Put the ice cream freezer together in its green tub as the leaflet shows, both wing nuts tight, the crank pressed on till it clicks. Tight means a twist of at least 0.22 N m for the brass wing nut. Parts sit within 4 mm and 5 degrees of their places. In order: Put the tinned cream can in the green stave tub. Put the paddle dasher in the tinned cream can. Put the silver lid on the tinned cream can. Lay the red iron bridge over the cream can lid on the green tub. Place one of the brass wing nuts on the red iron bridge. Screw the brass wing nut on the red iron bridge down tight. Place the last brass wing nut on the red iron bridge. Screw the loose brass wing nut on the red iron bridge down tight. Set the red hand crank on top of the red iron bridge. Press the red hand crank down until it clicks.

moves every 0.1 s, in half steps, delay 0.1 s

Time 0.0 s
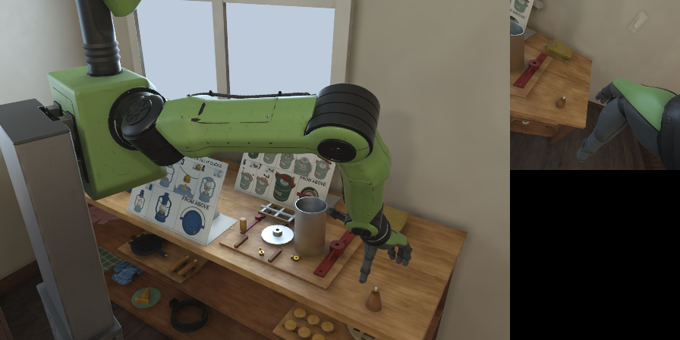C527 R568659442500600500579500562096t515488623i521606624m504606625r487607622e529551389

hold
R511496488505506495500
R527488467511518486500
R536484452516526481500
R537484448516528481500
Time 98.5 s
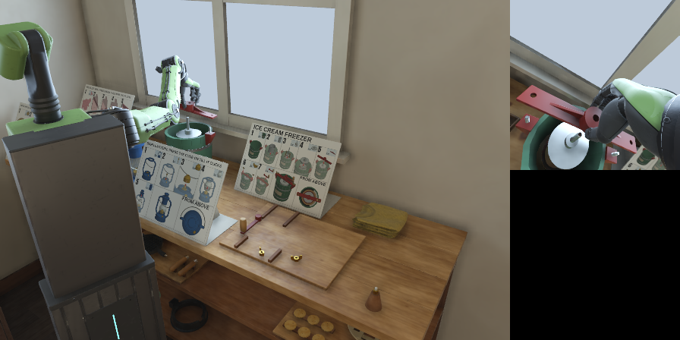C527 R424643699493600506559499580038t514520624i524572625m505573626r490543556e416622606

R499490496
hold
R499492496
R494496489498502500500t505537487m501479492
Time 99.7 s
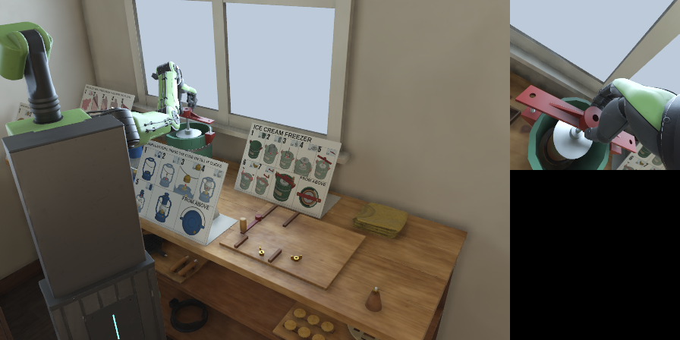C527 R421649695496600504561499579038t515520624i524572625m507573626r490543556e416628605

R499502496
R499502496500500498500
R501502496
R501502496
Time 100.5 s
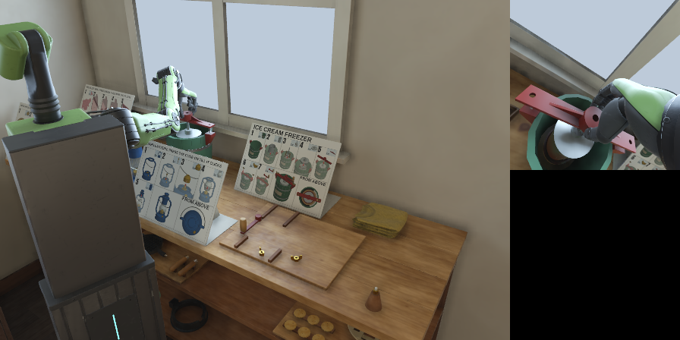C527 R421653695497600503561499579038t515520624i524572625m507573626r490543556e416630604

hold
hold
hold
R499490494500500500500
R499488494
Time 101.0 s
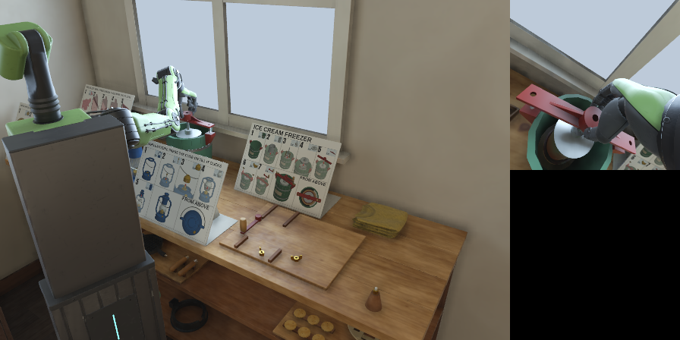C527 R421653695497600503561499579038t516520624i524572625m507573626r490543556e416630604

hold
hold
hold
R501494496498498498500
R501498496
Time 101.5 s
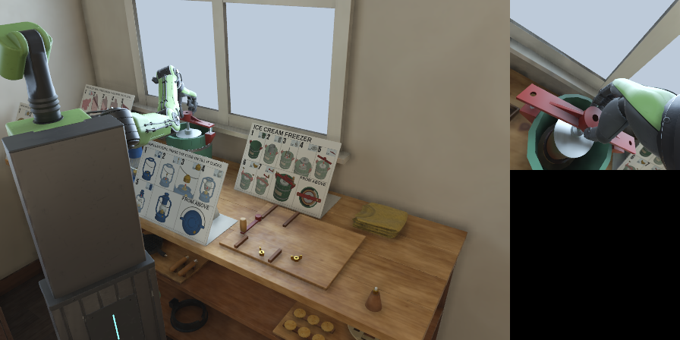C527 R421653695497600503561500579038t516520624i524572625m507573626r490543556e416630604

R501498496498498498500
R501498496
R501496494
R501496494
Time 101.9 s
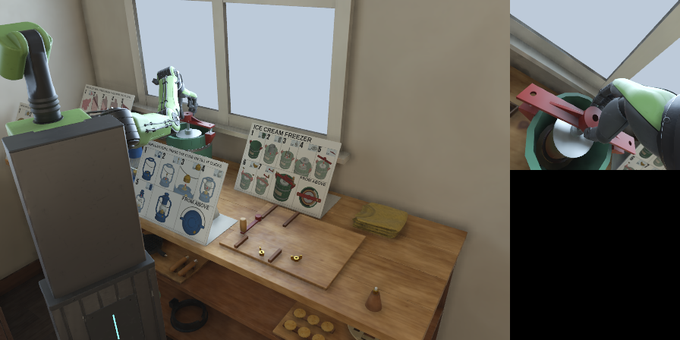C527 R422654695498600502559500580038t516520624i524572625m507573626r490543556e416630604

R501494496
R500494500
R498494500
R495494497
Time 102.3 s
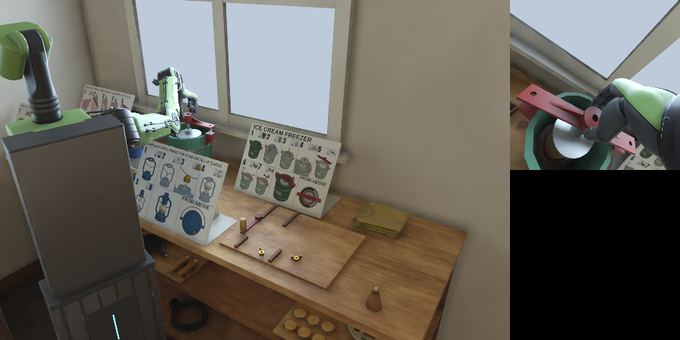C527 R422655695498600502559500580038t516519624i524572625m507573626r490543556e416630604

R495494493
R498492491
R501494494
R503496496
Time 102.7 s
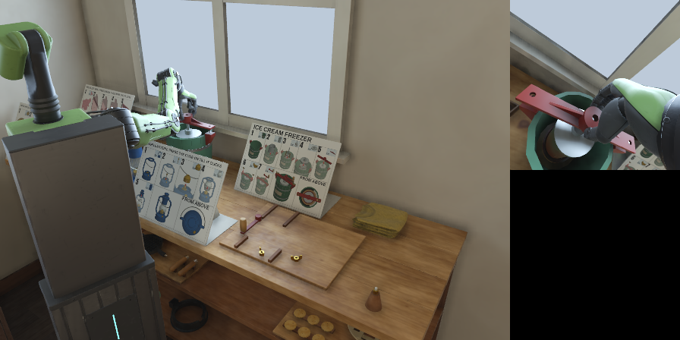C527 R421655695498600501559500580038t515520624i524572625m507573626r490543556e416631604

R503498496
R501498496500500498500
R501498496
R500496498
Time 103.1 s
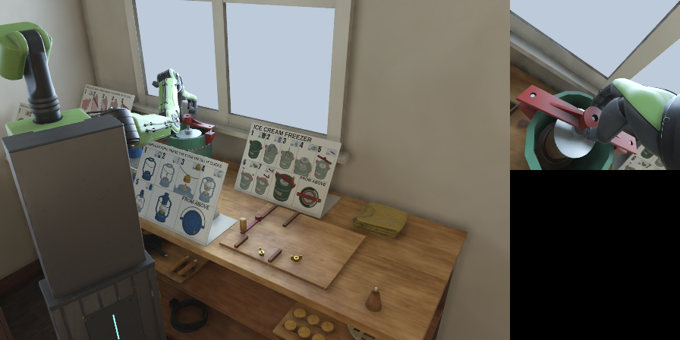C527 R421656695499600502559499581038t516519624i525572625m507573626r490543556e416631604

R498496498
hold
R497496495
R499498496
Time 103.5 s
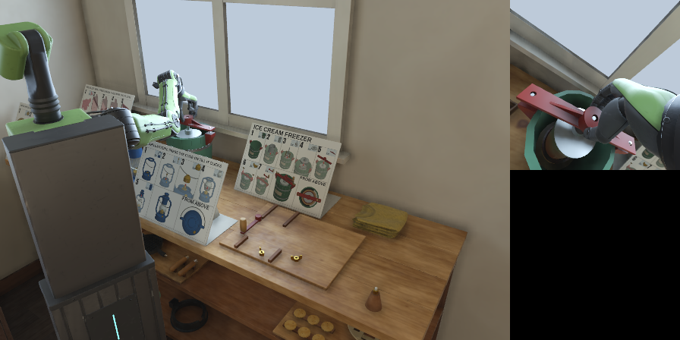C527 R421657695499600502559499581038t516519624i525572625m507573626r490543556e416632604

hold
hold
hold
R499496496
R499502496
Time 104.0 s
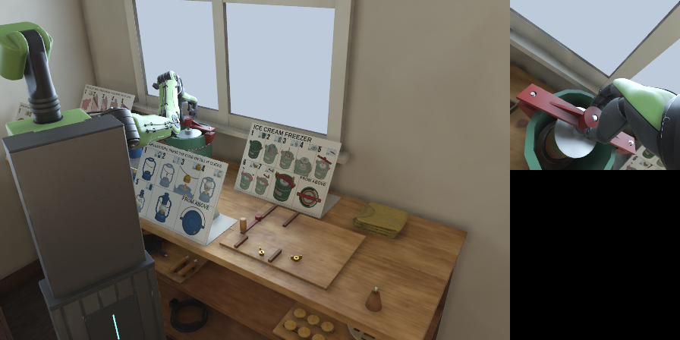C527 R422658695499600501559499580038t516519624i525572625m507573626r490543556e416632604

R499506496498500498500
R501506496
R501502496
R499500496
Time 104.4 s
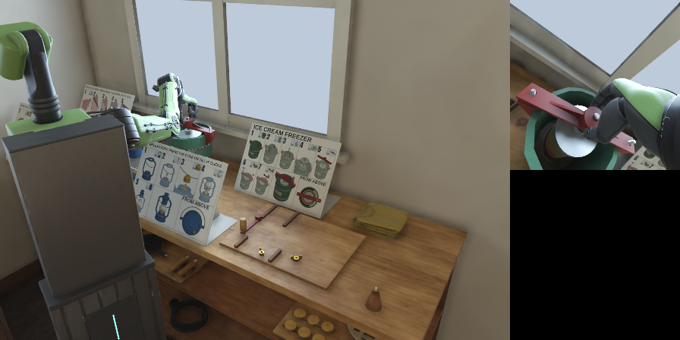C527 R422661695500600501559499581038t516519624i525572625m507573626r490543556e416633603

R499498496
R501498496
hold
R501494496500500500500
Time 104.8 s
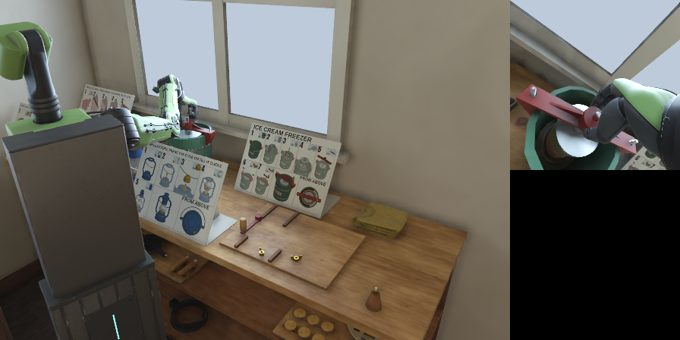C527 R421662695500600501559499581038t516519624i525572625m507573626r490543556e416634603

R501492496
hold
R501498496t502529491i497485496m499484494
Rt501510498i499495499m500494498
Rt500499500i500501500m500501500
Rt500498500i500502500m500502500
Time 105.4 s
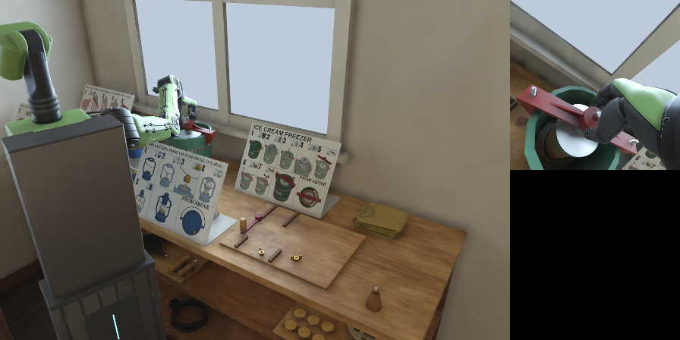C527 R421662695500600501559499581039t516519624i524573625m507573626r490543556e416634603

Rt500497500i500503500m500503500
Rt500497500i500504500m500504500
Rt499489500i499512500m500510500r500498504
Rt499488500i499514500m500512500r500499505
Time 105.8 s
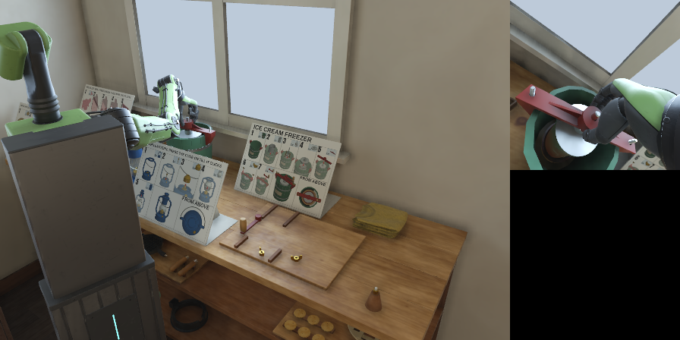C527 R422662695500600501559499581046t516516624i525577626m507577626r490543556e416634603

Rt499491500i499509500r500499505
Rt499497500r500499506
Rm499501499
Rr500499504
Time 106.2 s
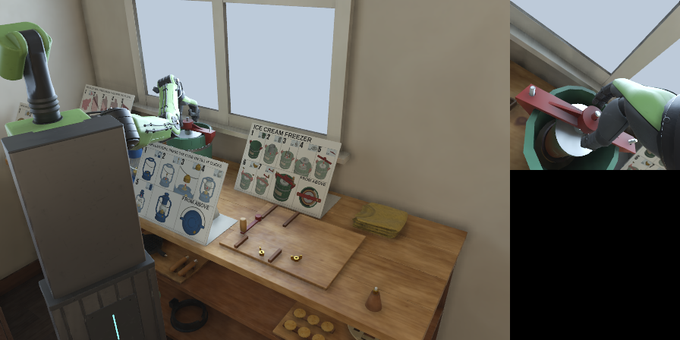C527 R422662695500600501559499581068t515505624i524589626m507588626r490541562e416634603

hold
hold
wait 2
R500502502
hold
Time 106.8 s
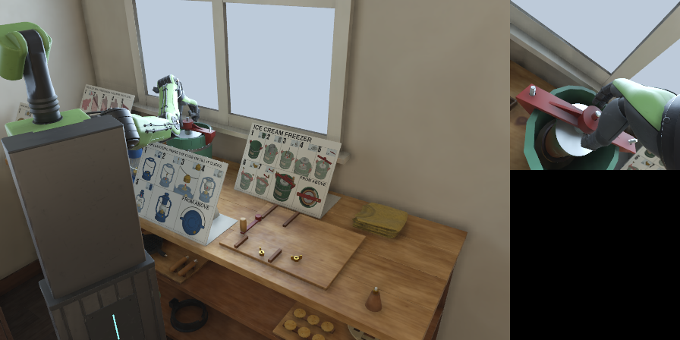C527 R422662695500600501559499581068t515505625i524588626m506588625r490540566e416634603

hold
hold
R498456500500496500500
R498412500500490500500
R500388498502488500500
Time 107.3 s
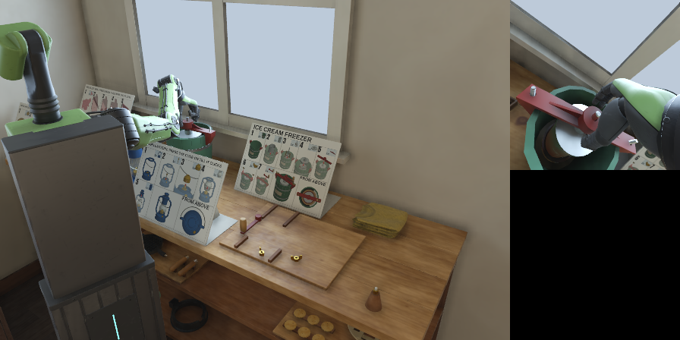C527 R421660695500600501558500581068t515505625i524588626m506588625r490540566e416632604

R501398496502488500500
R500436498
R500478500
hold
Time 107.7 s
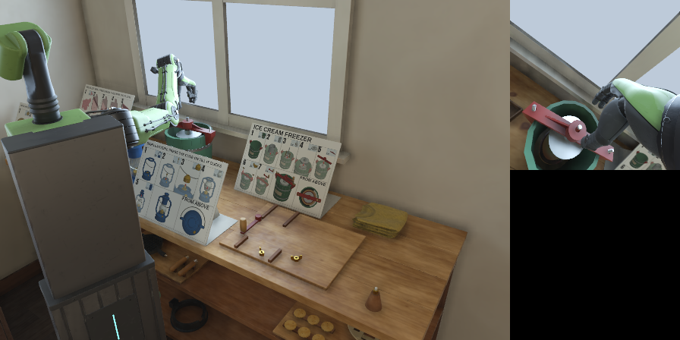C527 R422640695499600502552499585068t515505625i524588626m506588625r490540566e416624606

hold
hold
hold
Ri500501500
Rt500496500i499505500m500503500r500499505
